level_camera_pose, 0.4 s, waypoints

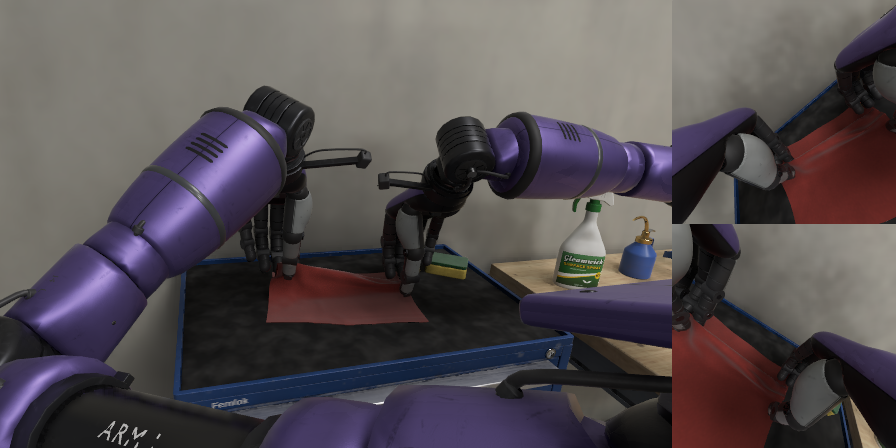R 161 405 868, -2 100 -1, -17 1 99, 52, tips 26 42 218, 36 121 219, 7 121 219, -22 122 213, -48 125 191. L -76 369 821, 2 100 0, 17 0 -99, 0, tips 26 -70 218, 36 -93 221, 7 -88 219, -22 -88 213, -48 -92 191. Camera 431, 2 32 95, 100 -5 0
R540601467498600499483501599052t500500500i500500500m500500500r500500500l500500500 L481592455502600500517500401000t500500500i500500500m500500500r500500500l500500500

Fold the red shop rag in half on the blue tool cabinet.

R540602468498600500483500599096t501473500i501528500m499526501r500518500l501517500 Lt503472490i499518494m501505497l500499500
